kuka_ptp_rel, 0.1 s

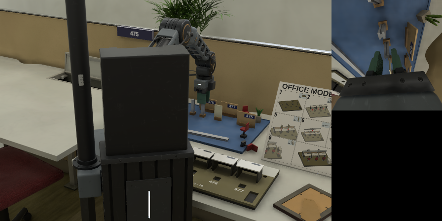R joints 38 55 72 0 53 93, 511 -345 90, 0 0 -100, 76 -65 0, 24. Torso joints 489. Base. Camera -1267 136 812, 91 -16 -39, -17 -99 0

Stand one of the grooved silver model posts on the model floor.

PTP_REL {A1 -0.04, A2 0.29, A3 -0.12, A4 0.00, A5 -0.16, A6 0.04}
